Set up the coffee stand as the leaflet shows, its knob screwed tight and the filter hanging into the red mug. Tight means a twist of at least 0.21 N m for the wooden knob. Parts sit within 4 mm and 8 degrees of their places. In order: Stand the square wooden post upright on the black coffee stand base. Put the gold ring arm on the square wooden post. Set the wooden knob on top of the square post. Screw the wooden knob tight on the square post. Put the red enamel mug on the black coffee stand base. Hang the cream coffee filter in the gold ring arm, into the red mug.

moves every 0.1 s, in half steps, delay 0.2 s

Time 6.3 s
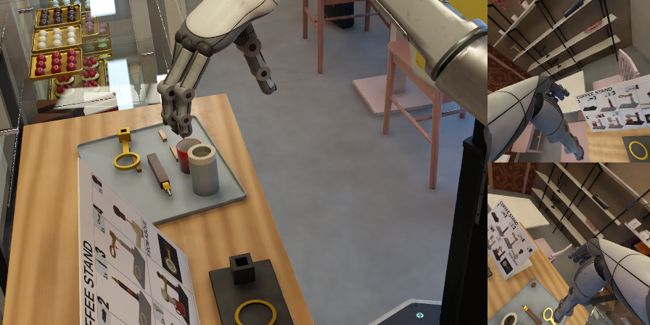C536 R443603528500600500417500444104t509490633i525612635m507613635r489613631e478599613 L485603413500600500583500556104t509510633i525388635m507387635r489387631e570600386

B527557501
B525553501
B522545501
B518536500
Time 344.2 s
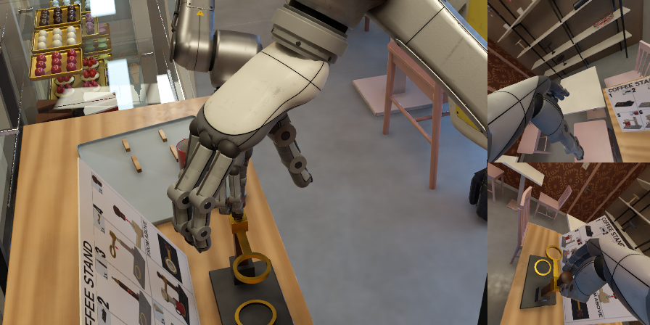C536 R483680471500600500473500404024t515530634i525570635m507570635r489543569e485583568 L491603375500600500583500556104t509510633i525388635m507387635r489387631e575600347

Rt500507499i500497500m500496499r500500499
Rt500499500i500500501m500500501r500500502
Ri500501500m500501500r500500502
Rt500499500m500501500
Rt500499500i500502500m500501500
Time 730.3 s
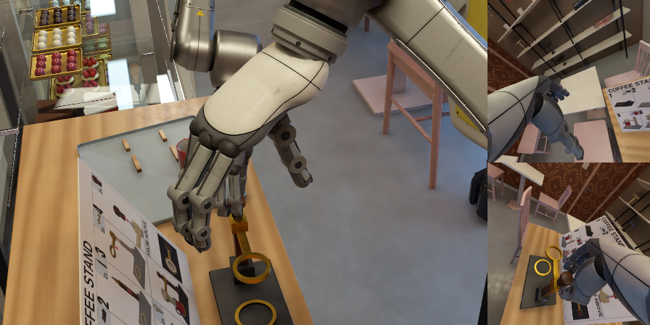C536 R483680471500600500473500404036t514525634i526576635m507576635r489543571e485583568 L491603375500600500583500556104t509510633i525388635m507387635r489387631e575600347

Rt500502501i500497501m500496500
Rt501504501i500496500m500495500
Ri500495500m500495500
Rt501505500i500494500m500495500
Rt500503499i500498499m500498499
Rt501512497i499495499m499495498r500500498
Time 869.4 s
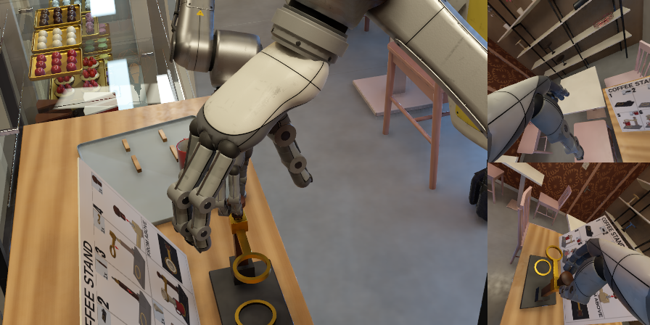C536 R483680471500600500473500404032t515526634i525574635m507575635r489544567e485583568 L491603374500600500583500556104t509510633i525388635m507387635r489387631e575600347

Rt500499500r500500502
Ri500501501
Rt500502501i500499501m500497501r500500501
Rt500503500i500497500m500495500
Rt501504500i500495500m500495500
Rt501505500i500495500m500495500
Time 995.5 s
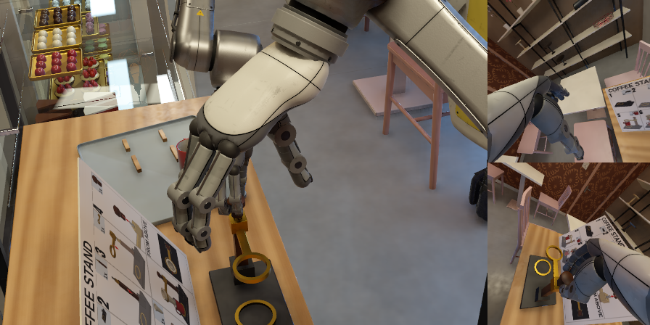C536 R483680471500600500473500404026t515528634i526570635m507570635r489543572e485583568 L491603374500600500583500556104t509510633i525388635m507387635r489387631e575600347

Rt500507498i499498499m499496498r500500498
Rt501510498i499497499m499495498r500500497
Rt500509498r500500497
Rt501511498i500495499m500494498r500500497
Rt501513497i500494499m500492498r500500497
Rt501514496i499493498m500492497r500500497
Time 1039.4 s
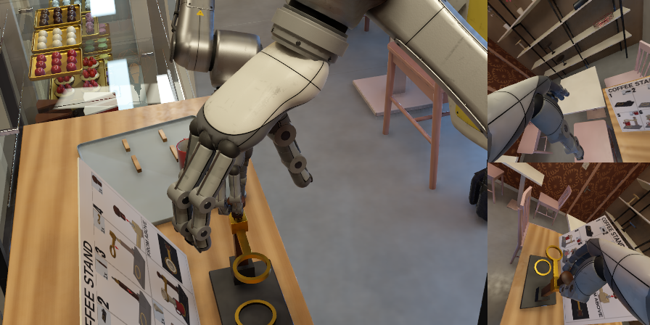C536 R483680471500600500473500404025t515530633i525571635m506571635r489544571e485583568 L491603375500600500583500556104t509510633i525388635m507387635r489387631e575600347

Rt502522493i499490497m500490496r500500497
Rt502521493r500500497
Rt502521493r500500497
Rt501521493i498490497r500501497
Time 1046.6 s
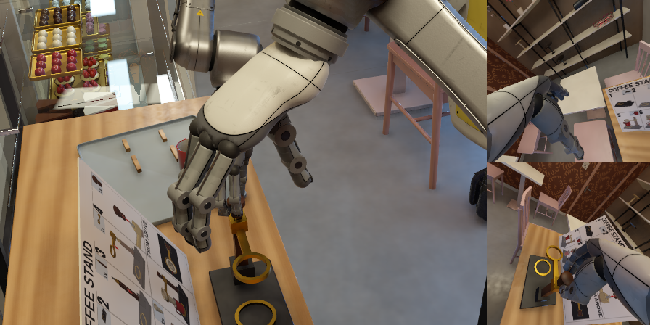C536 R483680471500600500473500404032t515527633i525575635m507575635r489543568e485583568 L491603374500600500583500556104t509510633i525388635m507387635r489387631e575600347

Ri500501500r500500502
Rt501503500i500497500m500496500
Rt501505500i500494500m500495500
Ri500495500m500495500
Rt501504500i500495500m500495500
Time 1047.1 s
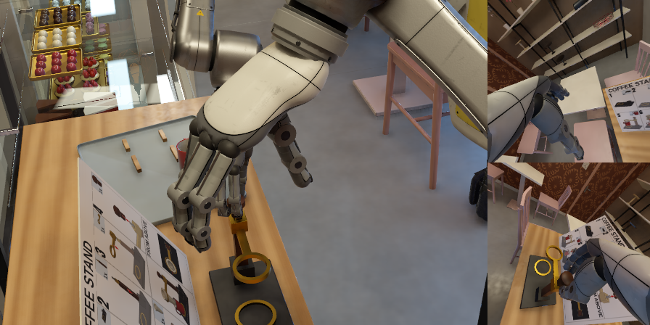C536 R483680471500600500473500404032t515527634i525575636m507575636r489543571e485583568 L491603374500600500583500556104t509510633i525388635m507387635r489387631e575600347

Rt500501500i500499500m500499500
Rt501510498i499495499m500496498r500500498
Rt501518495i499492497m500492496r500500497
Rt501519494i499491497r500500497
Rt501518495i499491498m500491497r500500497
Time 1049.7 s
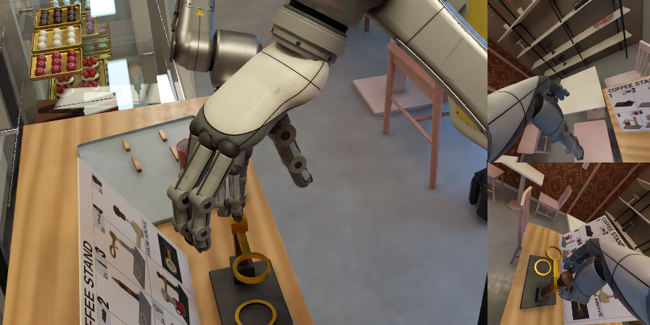C536 R483680471500600500473500404036t514525634i526576635m507577635r489544571e485583568 L491603374500600500583500556104t509510633i525388635m507387635r489387631e575600347

Rt501504500i500495500m500495500
Rt500501500i500499500m500499500
Rt501509498i499497499m500496498r500500498
Rt501517495i499494498m499493497r500500497
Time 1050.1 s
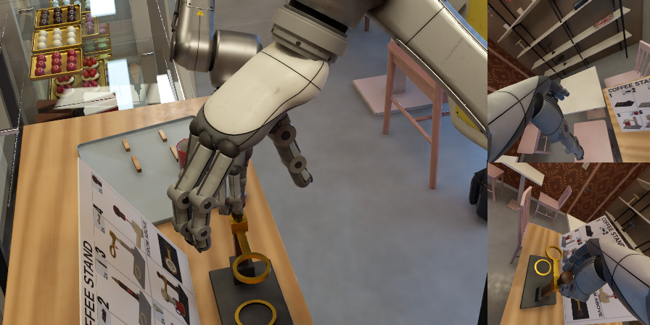C536 R483680471500600500473500404026t515529634i526571635m507571636r489544571e485583568 L491603375500600500583500556104t509510633i525388635m507387635r489387631e575600347

Rt502520494i499492498m499492497r500500497
Rt502520494i499491498m499490497r500500497
Rt501515496i499493498m500492497r500500497
Rt501515496r500500497
Rt501514496i499494498m500494498r500500497
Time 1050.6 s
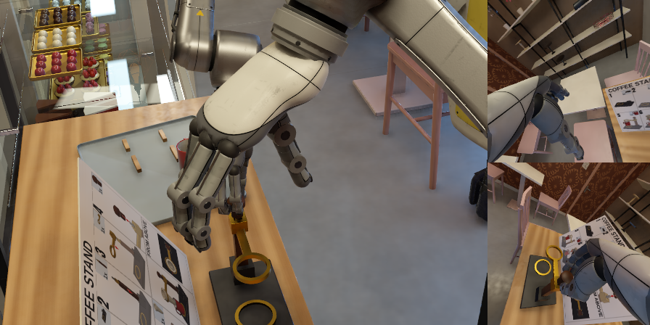C536 R483680471500600500473500404022t516532634i526569635m506570635r489544568e485583568 L491603375500600500583500556104t509510633i525388635m507387635r489387631e575600347

Rt500513496r500501497
Rt500507498i500497499m500497499r500500499
Rt500501500i500499500m500499500r500500502
Rt500499500i500501500m500501500
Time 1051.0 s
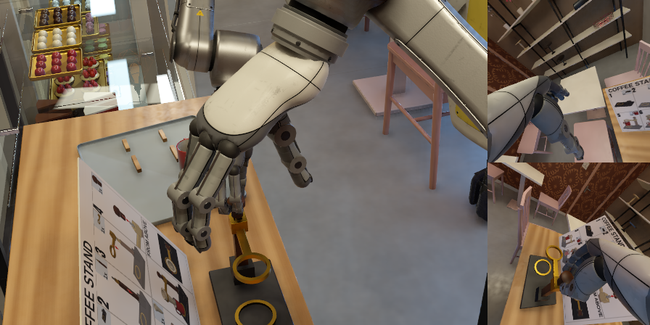C536 R483680471500600500473500404022t515531634i526569635m506570635r489544564e485583568 L491603374500600500583500556104t509510633i525388635m507387635r489387631e575600347

hold
Ri500501500m500501500
Rt500499500i500502500m500502500
Rt499496500i500505500m500505500
Ri500504500
Rr500500501
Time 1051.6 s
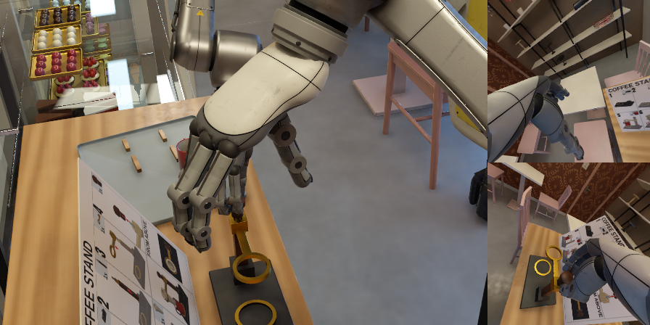C536 R483680471500600500473500404029t515528634i526572635m506573635r489544566e485583568 L491603374500600500583500556104t509510633i525388635m507387635r489387631e575600347

Ri500501500r500499503
Ri500501500r500499504
Ri500502500m500501500
Rr500500502
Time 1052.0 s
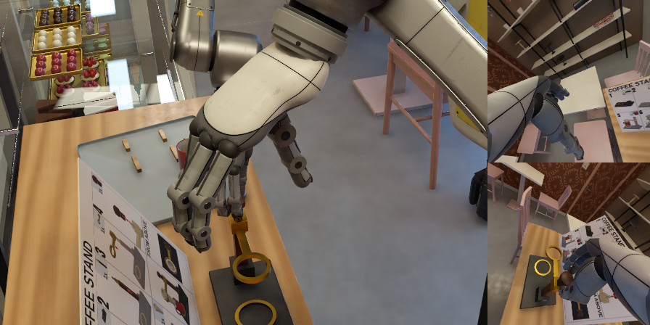C536 R483680471500600500473500404034t514525634i526575635m506576635r489543569e485583568 L491603374500600500583500556104t509510633i525388635m507387635r489387631e575600347

hold
Rt501504500i500497500m500496500r500500501
Rt501505500
Ri500496500m500495500
Rt501504500i500496500m500495500
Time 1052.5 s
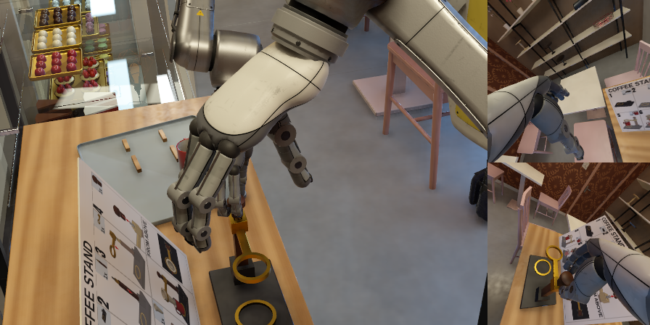C536 R483680471500600500473500404030t515528634i526574635m506574635r489543571e485583568 L491603374500600500583500556104t509510633i525388635m507387635r489387631e575600347

Rt500499500
Ri500496500
Rt501508498i499499499m500497498r500500499
Rt501514497i499497499m500495498r500500497
Rt501512497i499498499m500496498
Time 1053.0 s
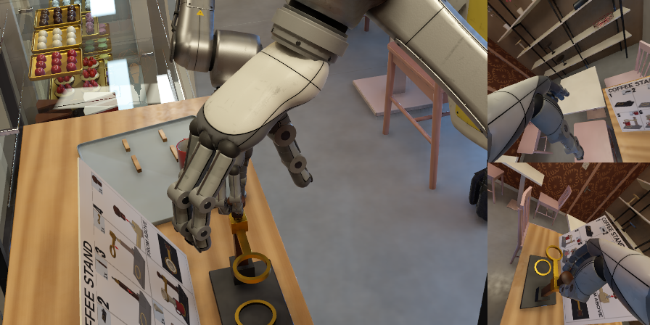C536 R483680471500600500473500404026t515528634i526570635m506570635r489543571e485583568 L491603374500600500583500556104t509510633i525388635m507387635r489387631e575600347

Rt501512497i499496499m500494498r500500497
Rt501513496i499494498m500493497r500500497
Rt500507499i500497500m500496499r500500499
Rt500499500i501500500m499500500r500500502
Ri500501500m500501500r500500502
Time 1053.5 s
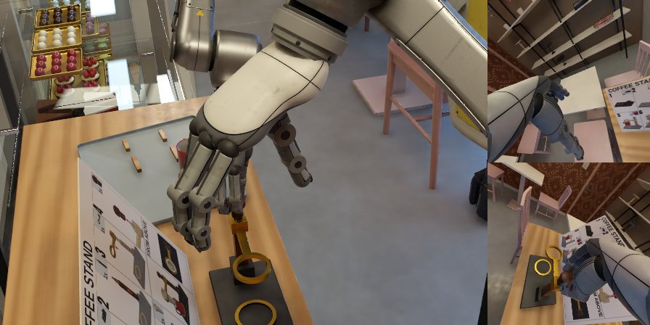C536 R483680471500600500473500404023t515531634i525570634m506570635r489543566e485583568 L491603375500600500583500556104t509510633i525388635m507387635r489387631e575600347

Rt500499500i500502500m500501500
Rm500501500
Rt500499500i500502500m500502500
Rt500497500i500503500m500504500
Ri500502500
Rm500503500r500500501
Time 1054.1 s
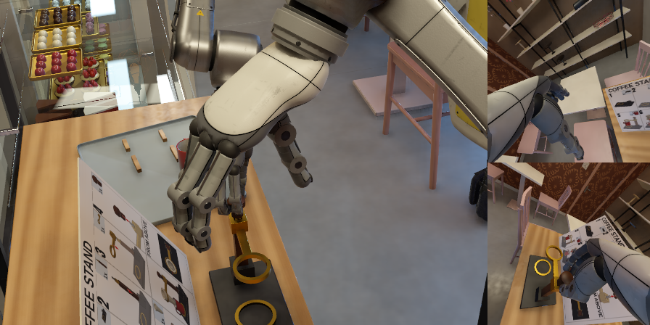C536 R483680471500600500473500404029t515528634i526573635m506573635r489543568e485583568 L491603374500600500583500556104t509510633i525388635m507387635r489387631e575600347

Rt500499500i500502500r500500502
Rt500499500m501502500
Rr500500502
Rt500499500i500501501
hold
Rt501503500i500498500m500497500
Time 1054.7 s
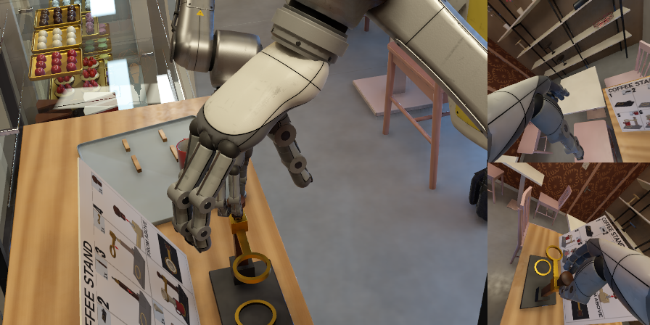C536 R483680471500600500473500404035t514525634i526576636m507577635r489543571e485583568 L491603374500600500583500556104t509510633i525388635m507387635r489387631e575600347

Rt501505500i500495500m500495500
Ri500495500
Rt501504500i500495500m500495500
Rt500501500i500499500m500499500
Rt500508498i499497499m500497499r500500499
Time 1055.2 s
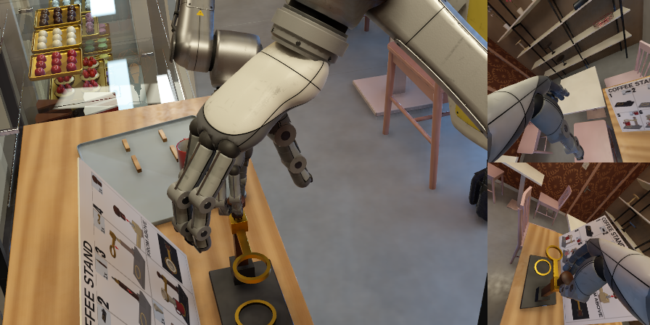C536 R483680471500600500473500404026t515529634i526571635m507572635r489543571e485583568 L491603375500600500583500556104t509510633i525388635m507387635r489387631e575600347

Rt501517495i499493498m499493497r500500497
Rt502523493i499490497m499490496
Rt502521493r500500497
Rt502522493i498489497m500489496r500500497
Rt502522493r500500497
Rt501521493r500500497
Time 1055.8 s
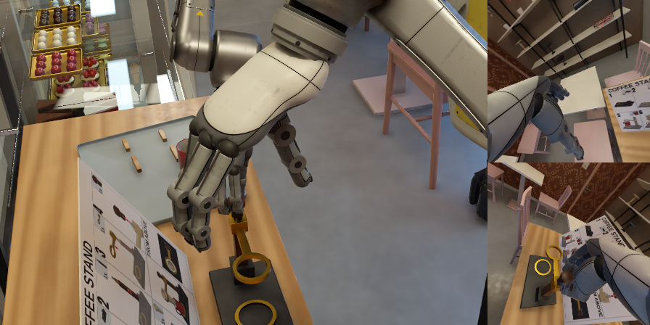C536 R483680471500600500473500404022t516532633i526569635m506570635r489543567e485583568 L491603375500600500583500556104t509510633i525388635m507387635r489387631e575600347

Rt501521494i499490497m500491497r500501497
Rt501511497i500495498m500495498r500500499
Rt500501500i500501500m499500500r500500502
Rt500499500m500501500
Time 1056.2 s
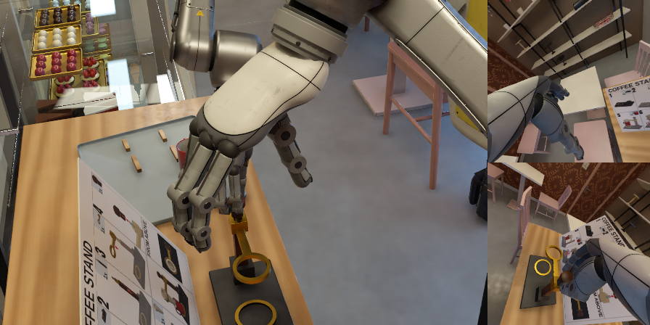C536 R483680471500600500473500404022t515532634i526569635m507570635r489544564e485583568 L491603374500600500583500556104t509510633i525388635m507387635r489387631e575600347

hold
Ri500501500m500501500
Rt500500499m500501500
Rt499496500i500505500m500505500
Rt499495500i500505500r500500502
Rr500500504
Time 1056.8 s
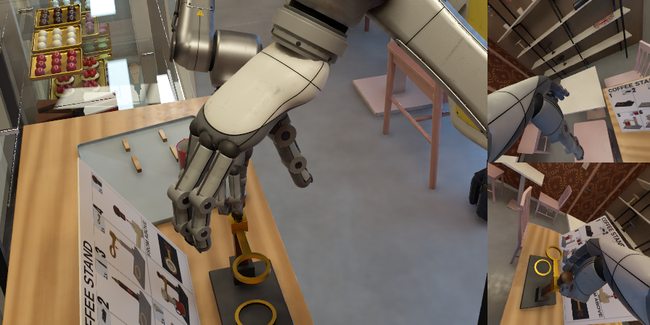C536 R483680471500600500473500404027t515529634i526571635m506572635r489543566e485583568 L491603374500600500583500556104t509510633i525388635m507387635r489387631e575600347

Rt500498500i500502500r500500504
Rr500500503
hold
hold
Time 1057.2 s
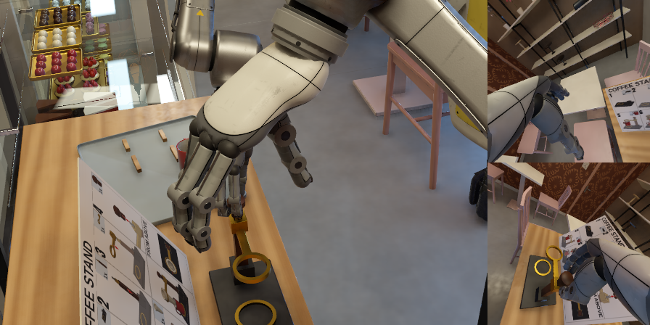C536 R483680471500600500473500404036t514525634i526576635m507576635r489543570e485583568 L491603374500600500583500556104t509510633i525388635m507387635r489387631e575600347

hold
Rt500503500i500497500m500497500
Rt501504500i500496500m500496500
Ri500496500m500496500
Rt501503500i500496500m500496500
Rt500503500i500496500m500496500
hold
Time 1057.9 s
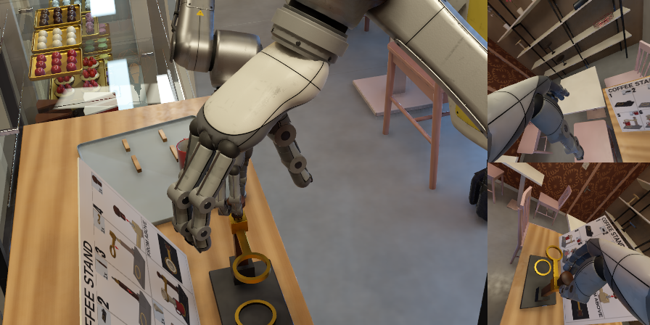C536 R483680471500600500473500404029t515528634i526573635m507573635r489543571e485583568 L491603374500600500583500556104t509510633i525388635m507387635r489387631e575600347

Ri500499500m500499500
Rt500509498i499497499m500497498r500500498
Rt501515496i499494498m500494497r500500497
Rt501516495i499493498m500493497r500500497
Rt501517495i499492498m500491497r500500497
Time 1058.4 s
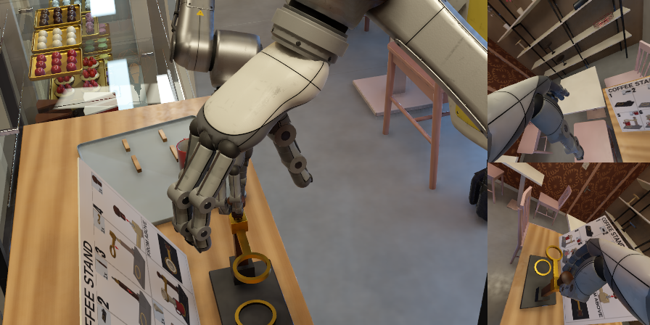C536 R483680471500600500473500404024t515530634i525569635m507570635r489543570e485583568 L491603374500600500583500556104t509510633i525388635m507387635r489387631e575600347

Rt501515496m500492498r500500497
Rt501515496r500500497
Rt501515496i499493498r500501497
Rt501514496r500501497
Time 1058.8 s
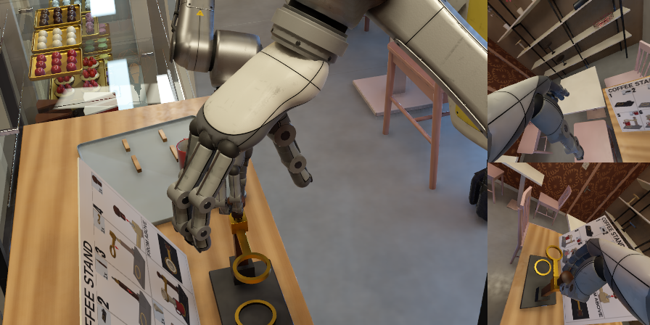C536 R483680471500600500473500404022t515531634i525569635m507569635r489543566e485583568 L491603375500600500583500556104t509510633i525388635m507387635r489387631e575600347

Rt500507498i500497499m500496498r500500499
Rt500501500i499500500m500499500r500499502
Rt500499500i500501500m500501500
Rm500501500
Ri500501500m500501500
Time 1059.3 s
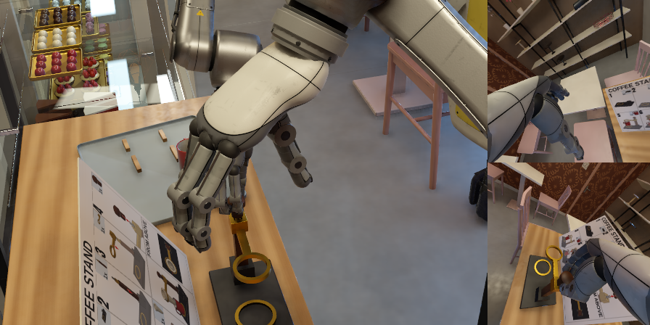C536 R483680471500600500473500404024t515529634i525569635m507570635r489543564e485583568 L491603374500600500583500556104t509510633i525388635m507387635r489387631e575600347

Rt500499500i500502500m500501500
Rt499496500i500505500m500505500
Rt499495500i500505500m500507500r500500503
Ri500504500m500505500r500500504
Rt500499500i500502500r500500504
Rr500500503
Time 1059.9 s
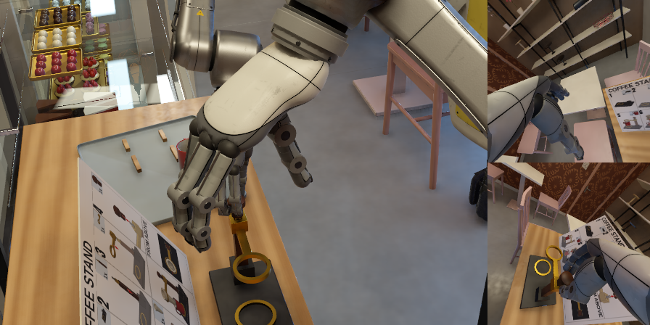C536 R483680471500600500473500404033t514526634i525574635m507575635r489543566e485583568 L491603374500600500583500556104t509510633i525388635m507387635r489387631e575600347

hold
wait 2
Rt500503500i500497500m500496500
Rt501504500i500496500m500495500
Rt501504500i500496500m500495500
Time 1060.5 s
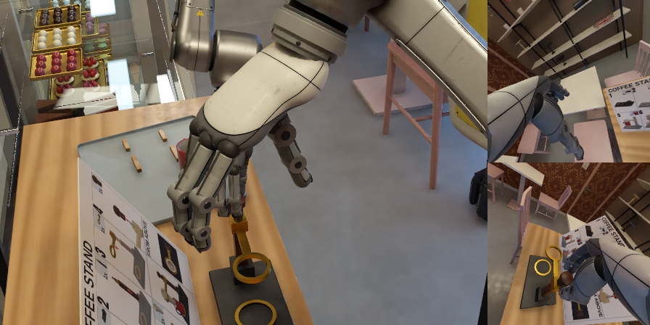C536 R483680471500600500473500404036t514525634i526576635m507577635r489543571e485583568 L491603374500600500583500556104t509510633i525388635m507387635r489387631e575600347

Rt501503500i500496500m500495500
Rt500503500i500496500m500496500
Rt500503500
Rt500506498i500498499m500497498
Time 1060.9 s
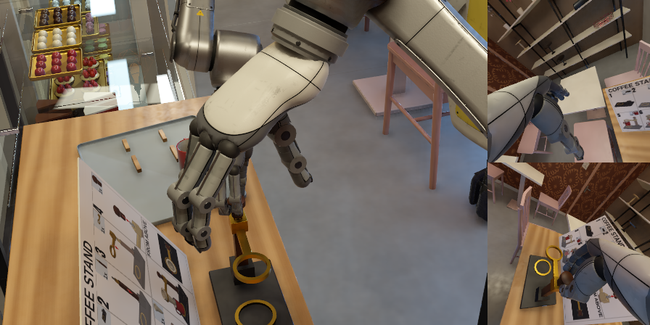C536 R483680471500600500473500404026t515529634i526571635m507571635r489543571e485583568 L491603375500600500583500556104t509510633i525388635m507387635r489387631e575600347

Rt501514496i499495498m499494497r500500497
Rt501519494i499493497m499491496
Rt501518495i499492498r500500497
Rt501514497i499493499m500493498r500500497
Rt501514497r500500497
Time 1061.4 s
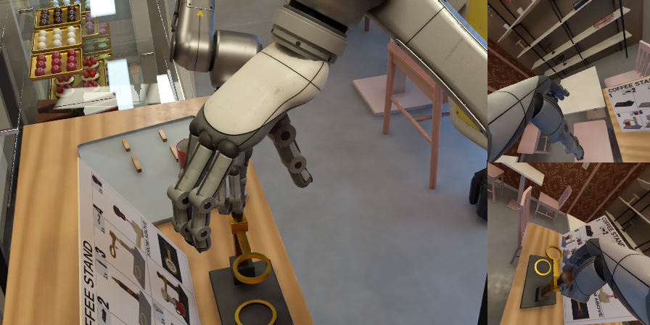C536 R483680471500600500473500404022t515531633i526569634m506569635r489543568e485583568 L491603375500600500583500556104t509510633i525388635m507387635r489387631e575600347

Rt501514496r500500497
Rt500514496i499494498r500501497
Rt500512497i499495498m500494498r500501497
Rt500506499i500497499m500497499r500500499
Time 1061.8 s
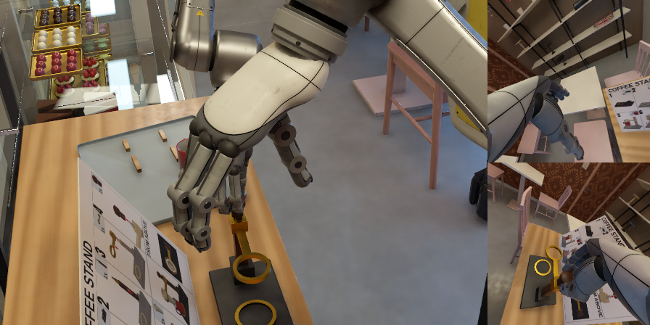C536 R483680471500600500473500404022t515531634i526569635m506569635r489543565e485583568 L491603375500600500583500556104t509510633i525388635m507387635r489387631e575600347

Rt500500501i500500501m500499500r500499502
Rt500499500m500501500
Ri500501500
Rt500500499i500501499m500501499
Rt500499500i500502500m500502500
Rt499496500i500505500m500506500
